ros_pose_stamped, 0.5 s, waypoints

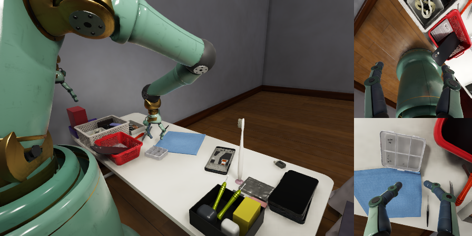R 403 -214 52, -1 0 -100, 34 94 0, 32, tips 0 -22 97, 0 21 97. L 354 82 232, 0 0 -100, 0 -100 0, 83, tips 0 50 96, 0 -49 97. Camera -278 -316 383, 93 2 -35, 0 -100 -6
right_pose: {position: {x: 0.4030, y: -0.2142, z: 0.0521}, orientation: {x: -0.171, y: -0.985, z: 0.000, w: 0.003}}
right_gripper: {position: 0.0321}
right_thumb: {thumb_x: 0.0000, thumb_y: -0.0217, thumb_z: 0.0967}
right_index: {index_x: 0.0000, index_y: 0.0213, index_z: 0.0970}
left_pose: {position: {x: 0.3545, y: 0.0823, z: 0.2321}, orientation: {x: -1.000, y: 0.000, z: 0.002, w: 0.001}}
left_gripper: {position: 0.0832}
left_thumb: {thumb_x: 0.0000, thumb_y: 0.0497, thumb_z: 0.0964}
left_index: {index_x: 0.0000, index_y: -0.0493, index_z: 0.0967}

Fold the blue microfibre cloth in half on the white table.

right_pose: {position: {x: 0.4054, y: -0.2136, z: 0.0118}, orientation: {x: -0.172, y: -0.985, z: 0.032, w: 0.003}}
right_gripper: {position: 0.0325}
right_thumb: {thumb_x: 0.0000, thumb_y: -0.0219, thumb_z: 0.0967}
right_index: {index_x: 0.0000, index_y: 0.0215, index_z: 0.0972}
left_pose: {position: {x: 0.3544, y: 0.0820, z: 0.2322}, orientation: {x: -1.000, y: 0.000, z: 0.002, w: 0.001}}
